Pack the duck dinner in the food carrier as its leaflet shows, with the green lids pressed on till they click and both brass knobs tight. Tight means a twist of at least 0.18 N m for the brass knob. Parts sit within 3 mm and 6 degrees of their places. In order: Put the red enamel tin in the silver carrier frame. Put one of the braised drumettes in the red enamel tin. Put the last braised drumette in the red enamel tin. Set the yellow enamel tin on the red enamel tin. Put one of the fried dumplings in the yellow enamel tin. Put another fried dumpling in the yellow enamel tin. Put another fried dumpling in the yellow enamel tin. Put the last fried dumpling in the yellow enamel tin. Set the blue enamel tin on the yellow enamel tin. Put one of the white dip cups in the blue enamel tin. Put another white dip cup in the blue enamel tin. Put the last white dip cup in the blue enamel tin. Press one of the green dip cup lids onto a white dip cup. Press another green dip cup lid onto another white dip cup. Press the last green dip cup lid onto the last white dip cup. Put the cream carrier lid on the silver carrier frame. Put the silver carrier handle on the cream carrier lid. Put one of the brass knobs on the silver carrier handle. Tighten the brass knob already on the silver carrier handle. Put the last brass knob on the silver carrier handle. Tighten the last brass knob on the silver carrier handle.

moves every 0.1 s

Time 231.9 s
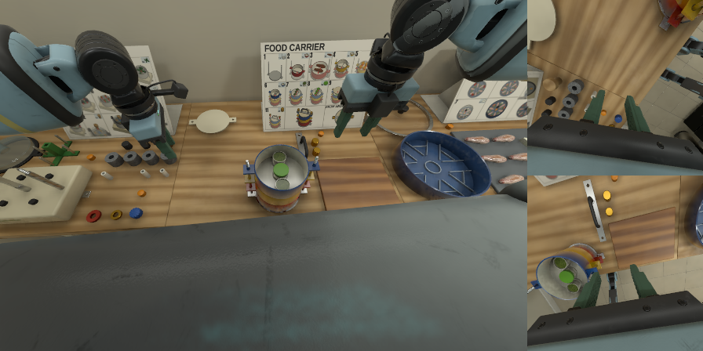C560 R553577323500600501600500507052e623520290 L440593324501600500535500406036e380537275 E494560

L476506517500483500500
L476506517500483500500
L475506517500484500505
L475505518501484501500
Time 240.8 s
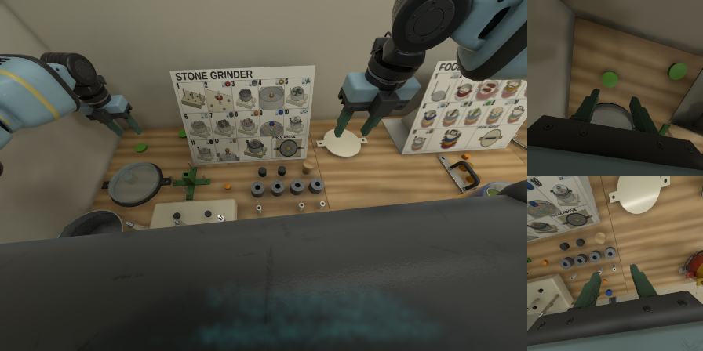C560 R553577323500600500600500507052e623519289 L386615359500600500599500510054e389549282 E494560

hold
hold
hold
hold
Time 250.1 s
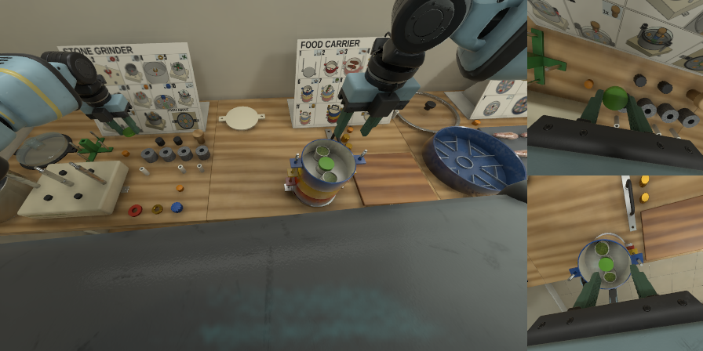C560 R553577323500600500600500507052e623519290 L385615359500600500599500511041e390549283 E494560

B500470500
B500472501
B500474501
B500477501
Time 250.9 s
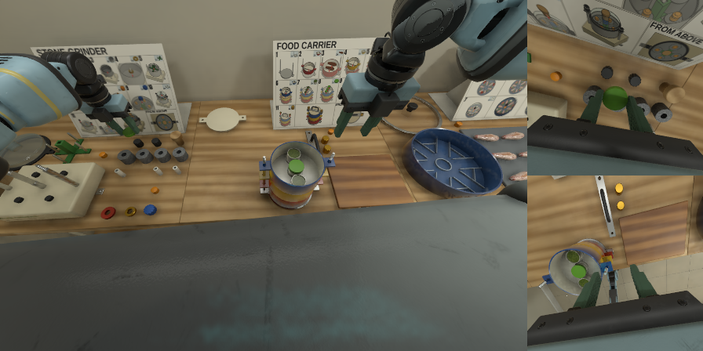C560 R553577323500600500600500507052e623519290 L385615359500600500599500511041e390549283 E494560

B500492500
B500495500
hold
hold
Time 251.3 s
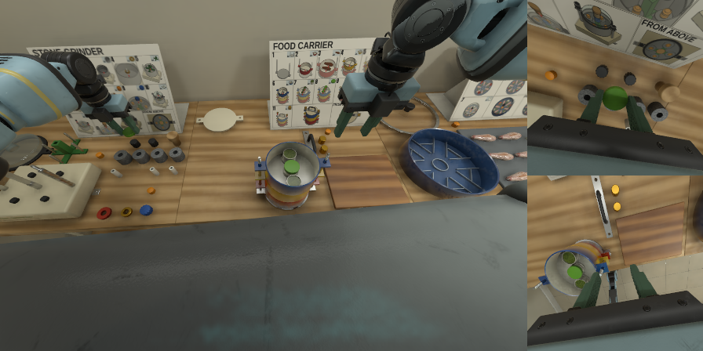C560 R553577323500600500600500507052e623519290 L385615359500600500599500511041e390549283 E494560

R504500501 L505498498500503500500
R511500502 L513494495500506500500
R518500504 L522489493500510500500
R522501507 L529485492500514500500
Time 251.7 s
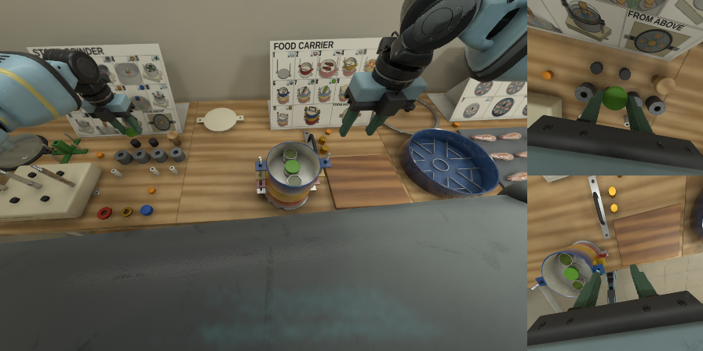C560 R556577324500600500600500507052e626521288 L389613358500600500600500505041e387548281 E494560

R525501509 L533484491500516500500
R527501509 L535483489500517500500
R528500508 L536482488499517499500
R528498508 L537481488499517499500e499489500
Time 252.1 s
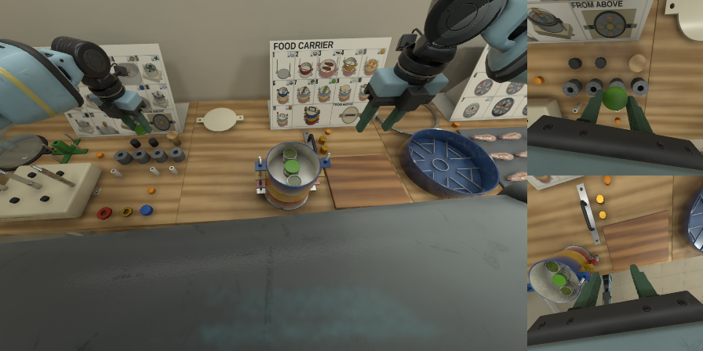C560 R567577327500600500600500507052e631524282 L404606354500600500598501481041e385545279 E494560

R527498508e509502489 L537482487499517500500
R527499508e508501489 L535484488500518500500
R527499508 L531487487500518499500
R527500507 L527490486500517499500
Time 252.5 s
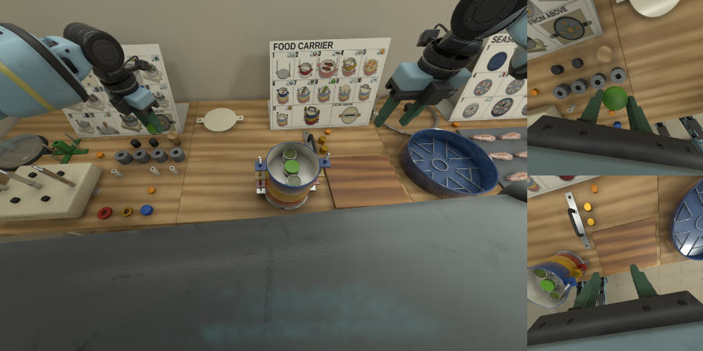C560 R580577332500600500600500507052e635525277 L420598348500600500588500453041e385541280 E494560

R526500506 L525491486500517500500
R524500506 L524492486499517500500
R518500505 L524494487499517500500
R512500504 L524494488500517500500
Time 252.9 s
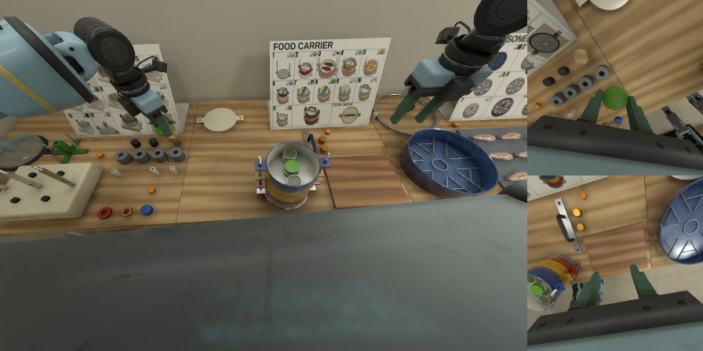C560 R590577334500600500600500507052e638528274 L431595342500600500574500432041e385540280 E494560

R506500502 L525494487500517500500
R502500501 L524493487500517500500
L524493487500517500500
L525493487500518500500
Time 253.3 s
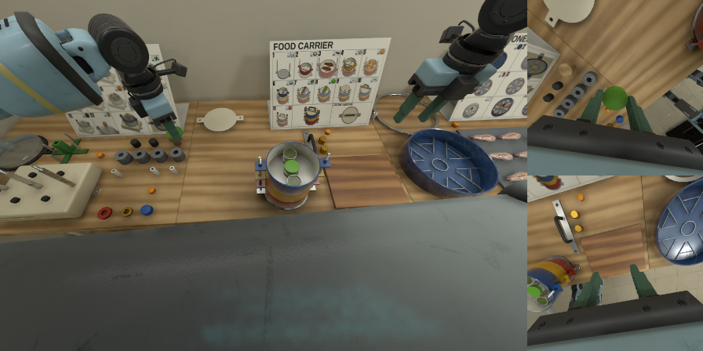C560 R592577335500600500600500507052e638528273 L442592337500600500554501416041e387539282 E494560

L525493487499518500500e508494507
L525493487499517499500e508493507
L524493488500517499500
L523492489500517500500
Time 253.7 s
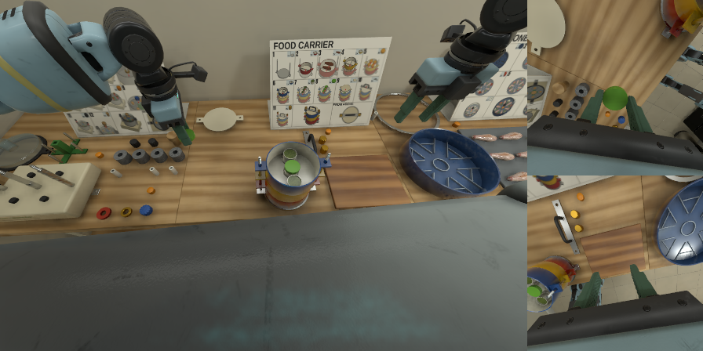C560 R592576334500600500600500507052e638528273 L452588331500600500530500404041e391536284 E494560

L523494488500517500500
L524495488500517500500
L525494488500517500500
L525494488500517500500
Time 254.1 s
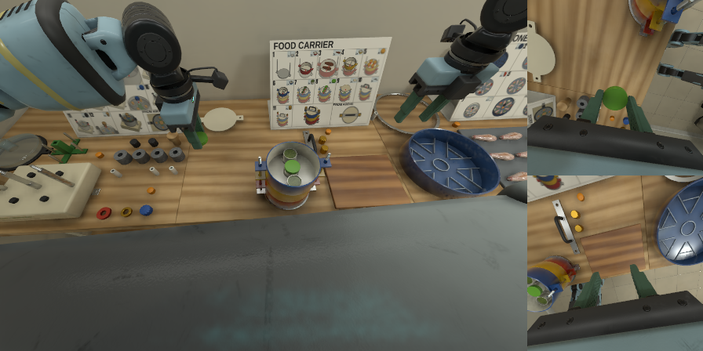C560 R592576334500600500600500507052e638528273 L463586326500600500504500400041e396535288 E494560

L525494487500517500500
L525493486500517500500
L525493486500517500500
L524494487500517500500e516494507
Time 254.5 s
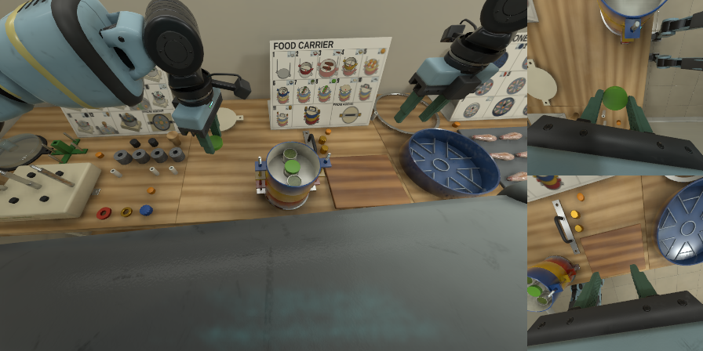C560 R592576334500600500600500507052e638528273 L474583320500600500479500402041e402534292 E494560

L524496489499518500500e517494507
L524498491499518499500
L525501492500517500500
L526500492501517500500
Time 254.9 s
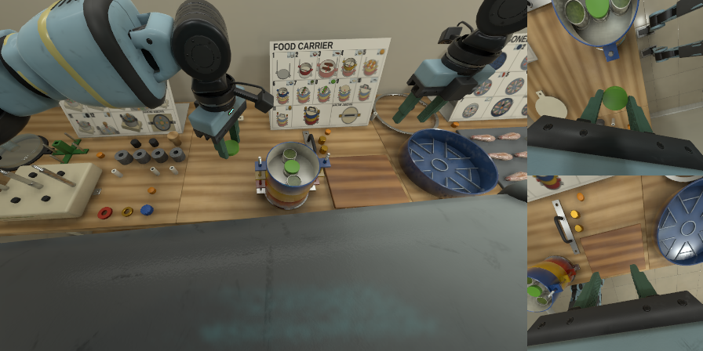C560 R592577335500600500600500507052e638528273 L484583316500600500454500411041e410533295 E494560

L525500492500517500500
L524500492500517499500
L523499492500517499500
L523500492500517500500
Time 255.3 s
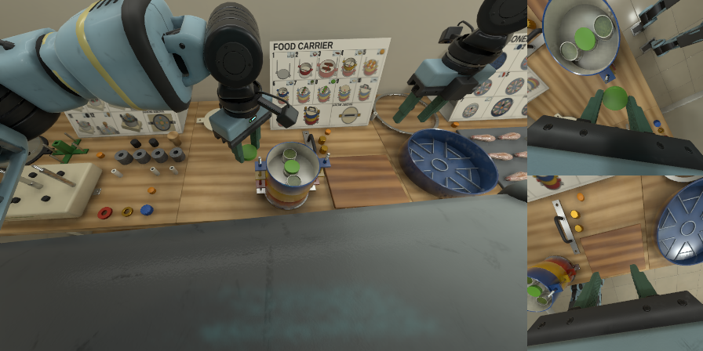C560 R592577335500600500600500507052e638528273 L494583313500600500435500424041e419534299 E494560

L524500492500517500500
L525500493500517500500
L525500494500517500500
L525500493500517500500e524497504
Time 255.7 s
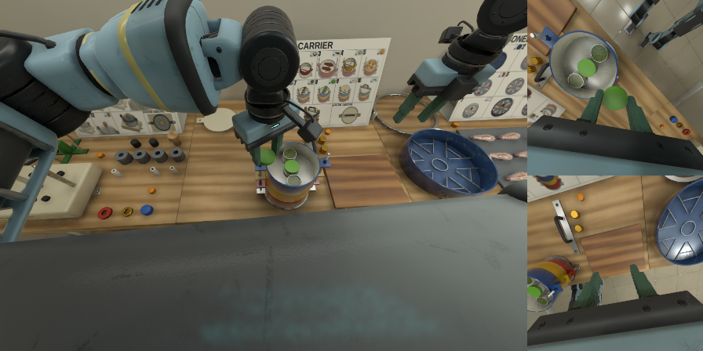C560 R592577335500600500600500507052e638528273 L505583310500600500416500446041e429534301 E494560

L525500493500517500500e524496503
L525500493500517500500
L524501494501517499500
L521506494500517499500
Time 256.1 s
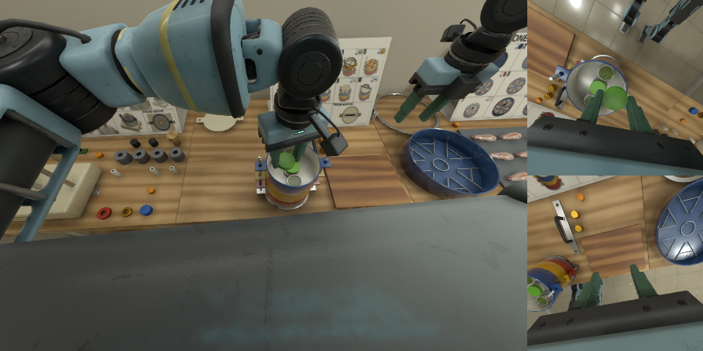C560 R592576334500600501600500507052e638528273 L515582307499600500406499466041e439533301 E494560

L518512496500517500500
L515518498500516500500
L510525500500511500500
L505530501500505500500
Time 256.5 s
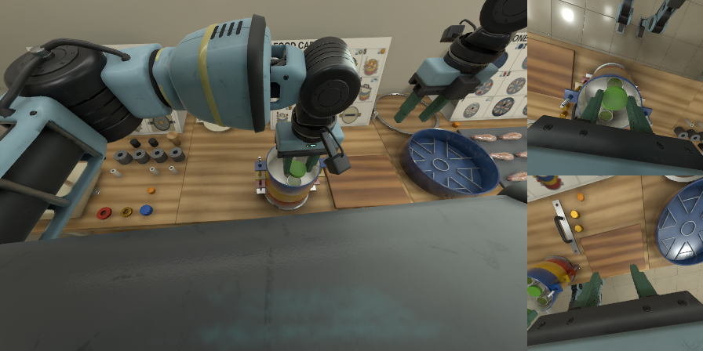C560 R592576334500600501600500507052e638528273 L523590305500600500400500491041e446537302 E494560

L501527500500502499500
L498519499
L498510499
hold
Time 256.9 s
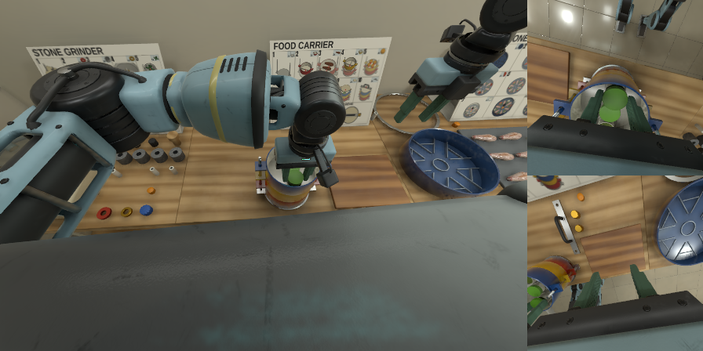C560 R592576334500600500600500507052e638528273 L523598305500600500400500493041e445543302 E494560

hold
hold
hold
L500501498
L500502498
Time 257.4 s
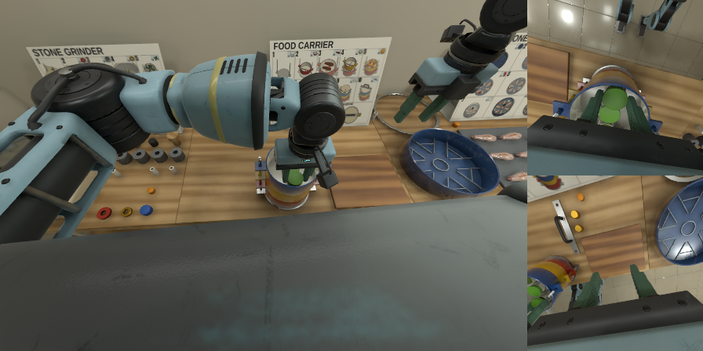C560 R592576334500600501600500507052e638528273 L523599305500600500400500493041e445543302 E494560

L500503498
L501503499
hold
L500501500
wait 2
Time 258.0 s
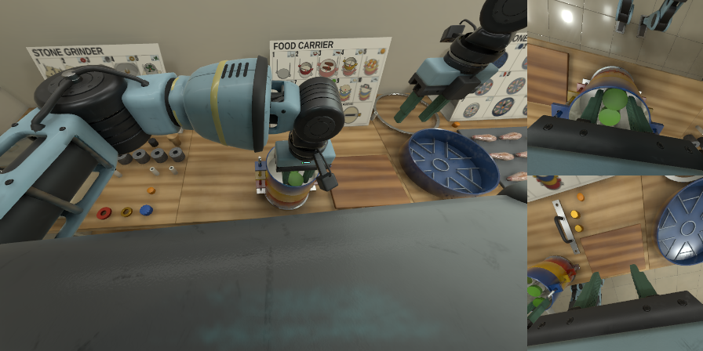C560 R592576334500600500600500507052e638528273 L523600304500600500400500493041e446543301 E494560

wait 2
L500501500
L500502500
L500502500
L500502500
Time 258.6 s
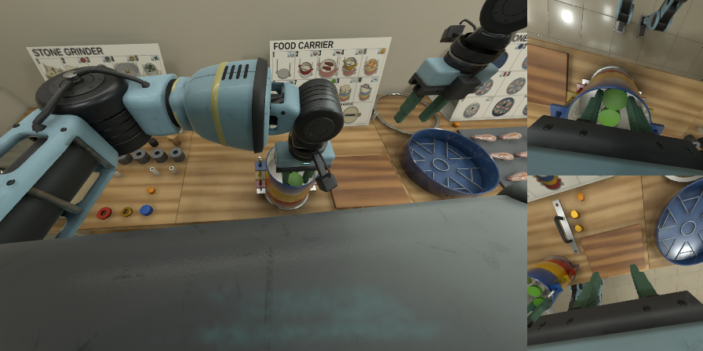C560 R592576334500600500600500507052e638528273 L523600304500600500400500493041e446544301 E494560

L500502501
L499503501
Le501497500
L500502500
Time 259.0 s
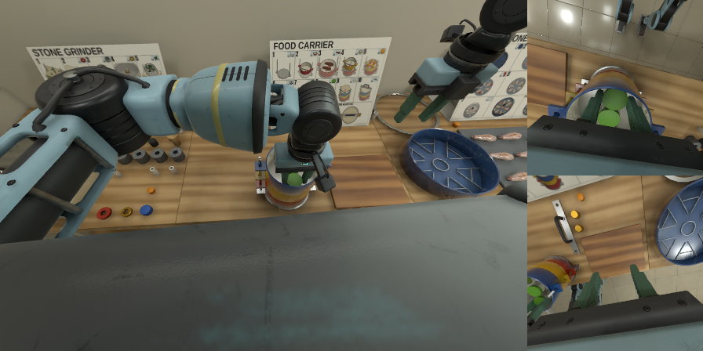C560 R592576335500600501600500507052e638528273 L523601305500600500400500493041e445544302 E494560

hold
L500502499
hold
L501502499
L501503499
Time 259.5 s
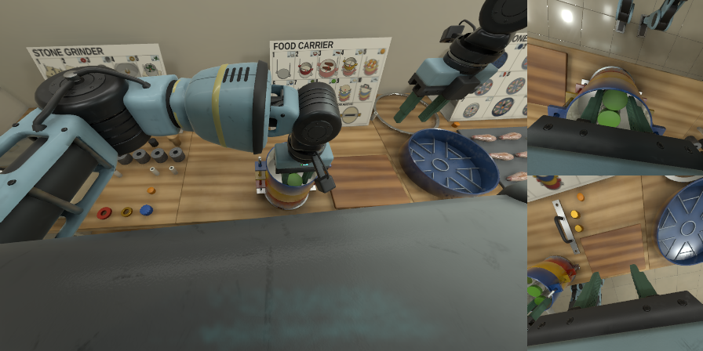C560 R592576335500600501600500507052e638528273 L523602305500600500400500493041e446544302 E494560

L501504500
L500504500500500500500
L500500500
hold
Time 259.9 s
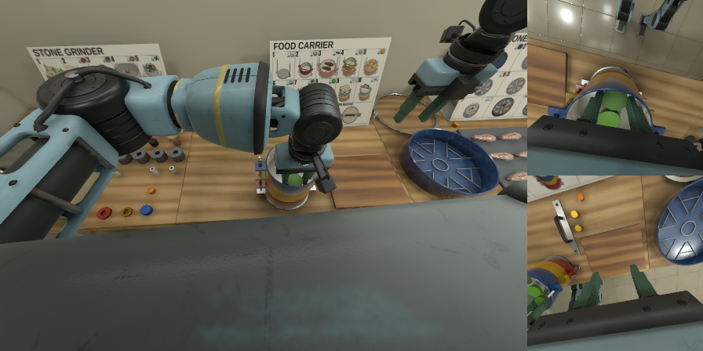C560 R592577335500600500600500507052e638528273 L523602305500600500400500493041e446544302 E494560

hold
hold
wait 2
L500500500500500500514
L500500500500500500507
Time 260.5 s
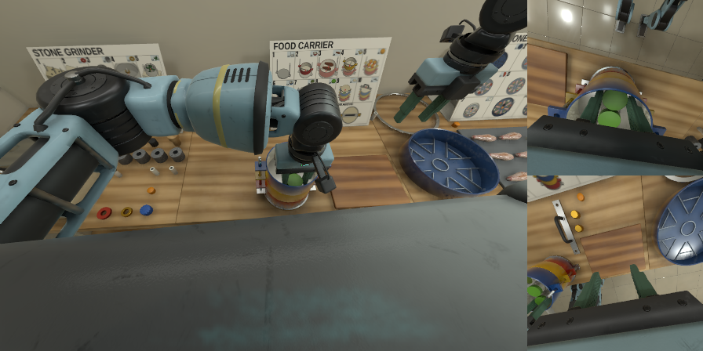C560 R592576335500600501600500507052e638528273 L523602304500600500400500493042e446544301 E494560

hold
hold
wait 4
L501492500
L501483500
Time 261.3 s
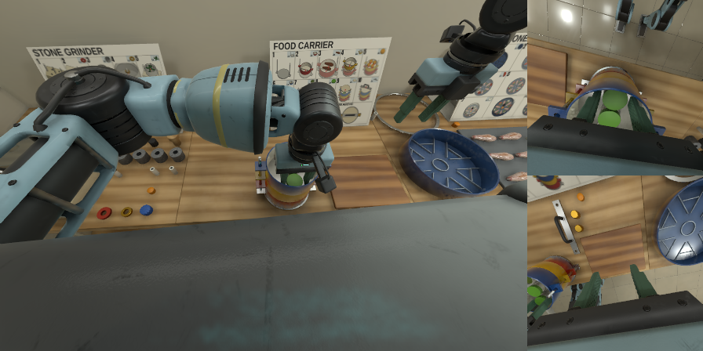C560 R592576335500600500600500507052e638528273 L523601304500600500400500493048e446543301 E494560

L499472500500499500500
L495465501500497500505
L490463502500492501500
L485467502500487501500
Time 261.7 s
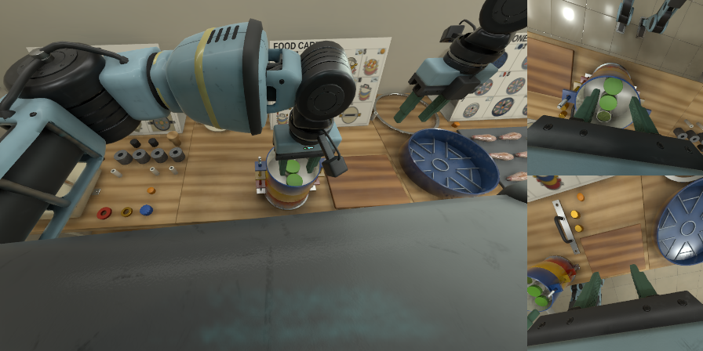C560 R592576335500600501600500507052e638528273 L522589305500600500401500489053e444536302 E494560

L481478504500484500500
L478491507500483500500e479492499
L477498508500482500500
L476500508500482500503
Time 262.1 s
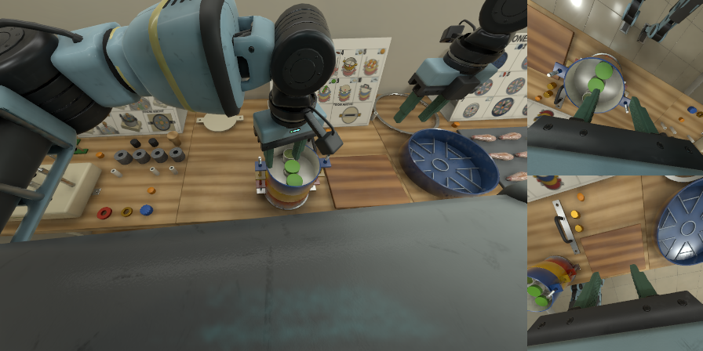C560 R592577335500600501600500507052e638528273 L512581307500600501407500462053e435532301 E494560

L476501508499483500500
L477501508499483500496
L477500508500482500500
L477500507500482501500
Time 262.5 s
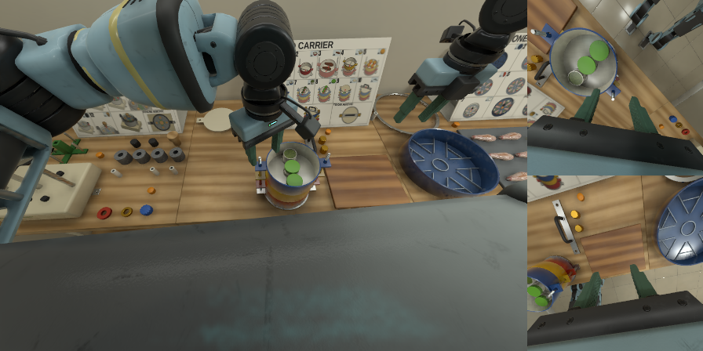C560 R592577335500600500600500507052e638528273 L502581311500600500420500439053e425533300 E494560

L477500506500483501500
L476500506500483500500
L476500507500483500500e478497494
L477500507500482500505e480496493
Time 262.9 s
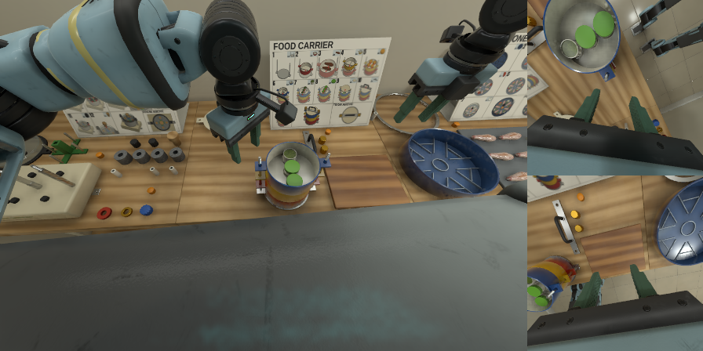C560 R592576335500600501600500507052e638528273 L491581313500600500439500421053e416533297 E494560

L477500508500482500500
L476500509500483500497
L476503510499483500500
L476503512500483500500
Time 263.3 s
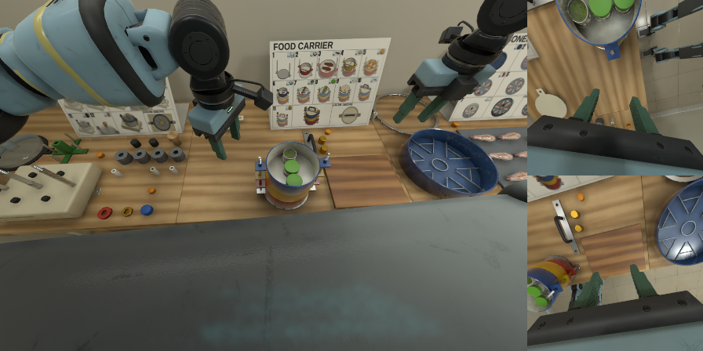C560 R592577335500600500600500507052e638528273 L482582317500600500459500409055e408533294 E494560

L476506513500483499500
L476509515501483498500
L475511517501483497500
L474511519501483497500
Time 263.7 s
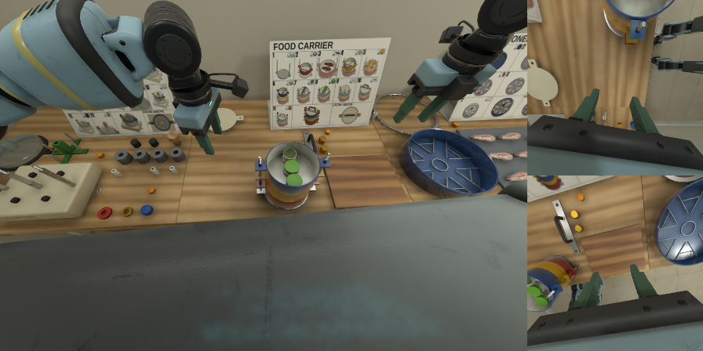C560 R592577335500600501600500507052e638528273 L471585324503600501487501401055e399536290 E494560

L474509519501482498500
L474508518501482498500e484502491
L474508518500483497500e485502491
L475508519501483497500
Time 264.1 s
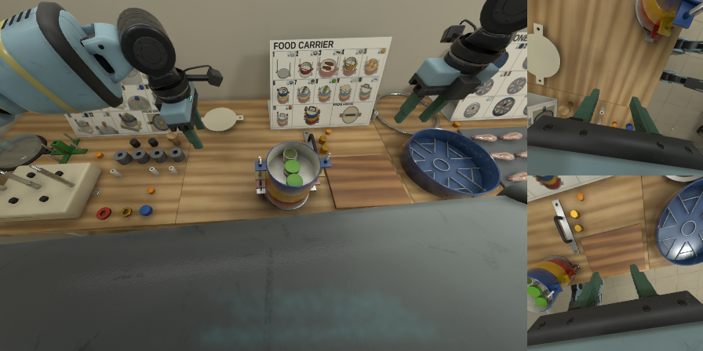C560 R592576334500600500600500507052e638528273 L459589331506600503513502401055e392537286 E494560

L475506519501483498500
L474508516501483498500
L474508517501483497500
L474508518501483497500
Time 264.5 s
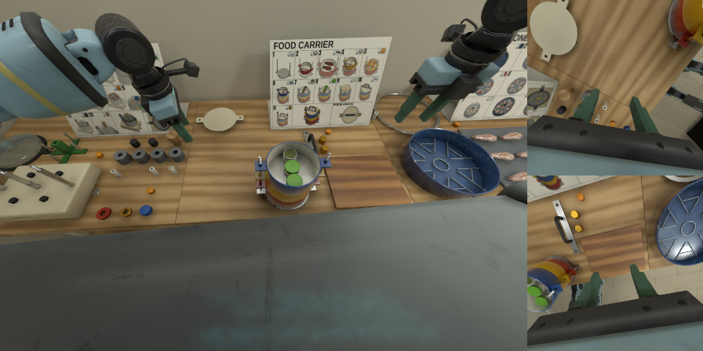C560 R592576334500600501600500507052e638528273 L448592339509599506538502408055e388540282 E494560

L474508518501483497500
L474507519501483498500
L474508519501483498500
L474511518501483498500
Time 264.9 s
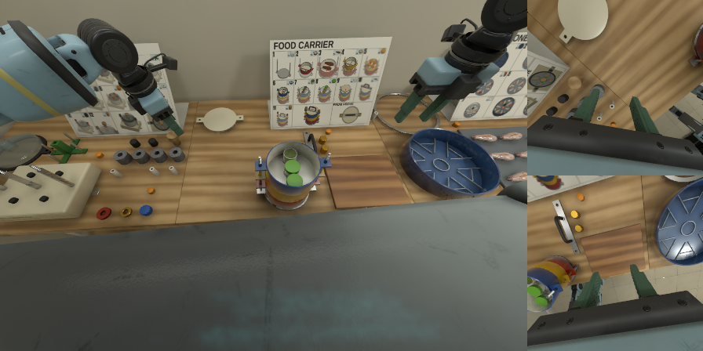C560 R592576334500600501600500507052e638528273 L437595347511599510561501420055e385542279 E494560

L474514518501483497500e496504496
L474514520502483497500
L472517523503483498500
L471521524504483498500
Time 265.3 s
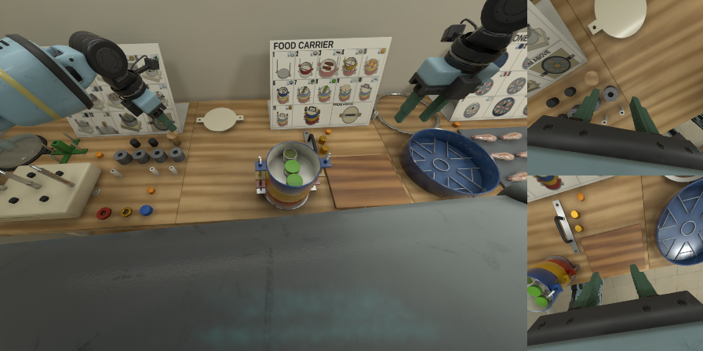C560 R592576334500600501600500507052e638528273 L425602356512598515579500438055e384545279 E494560

L471524525504483498500
L471524525504483498500
L472522524505484498500
L475519522505485498500
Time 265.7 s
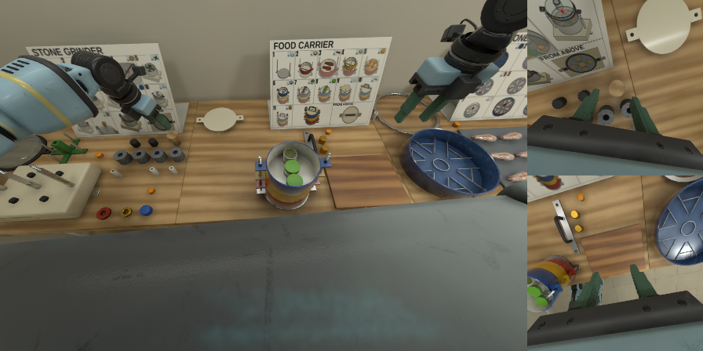C560 R592576334500600500600500507052e638528273 L412612366510597523592500460055e386551279 E494560

L480515517503488499500
L486511513502492499500
L493505507
L498502502
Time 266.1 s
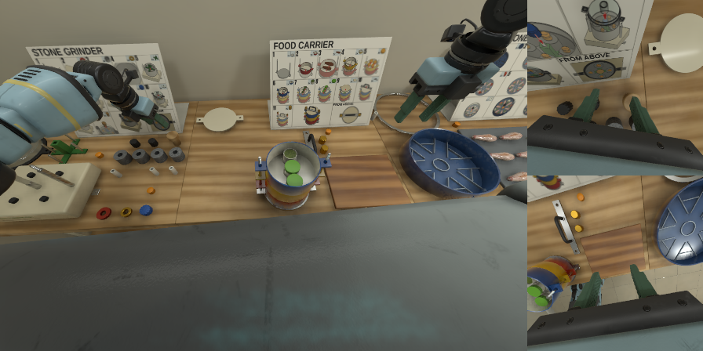C560 R592576334500600501600500507052e638528273 L406617371509596527596499472055e388554281 E494560

hold
hold
hold
B500503500
B500506500
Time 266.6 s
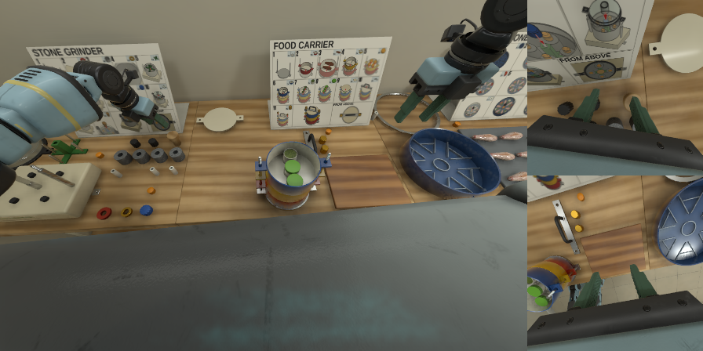C560 R592576334500600500600500507052e638528273 L406617372508596528596500472055e388554281 E494560

B500509500
B500512500
B500516500
B500519500
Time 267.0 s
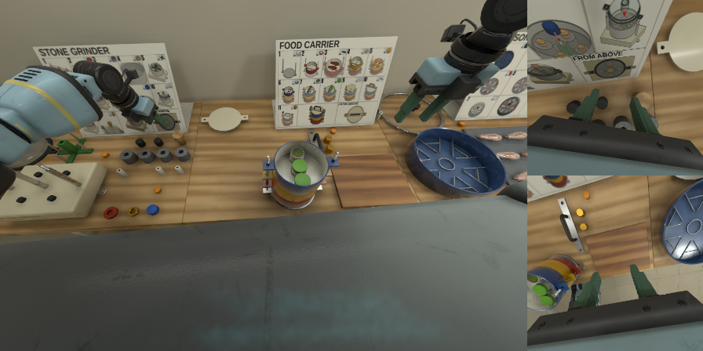C560 R592576334500600500600500507052e639528273 L406617372508596528596500472055e389554281 E494560

B500521500
B500523500
B500526500
B500528500
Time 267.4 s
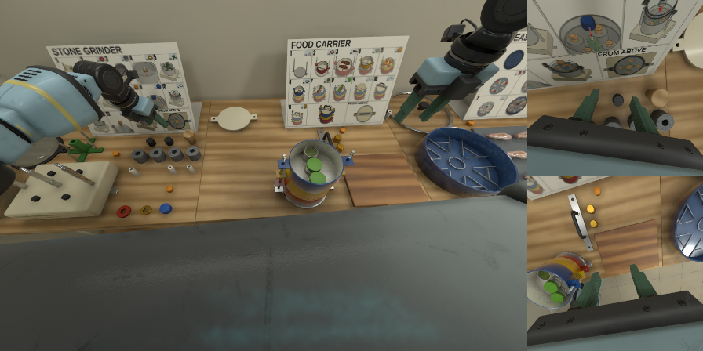C560 R592576334500600500600500507052e640528273 L406617372508596528596500472055e390554281 E494560

B500530500
B500532500
B500534500
B500536500
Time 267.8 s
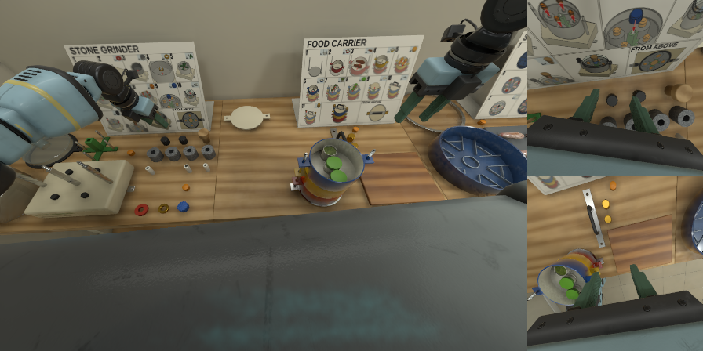C560 R592576334500600500600500507052e640528273 L406617372508596528596500472055e390554281 E494560

B500537500
B500538500
B501539500
B501539500
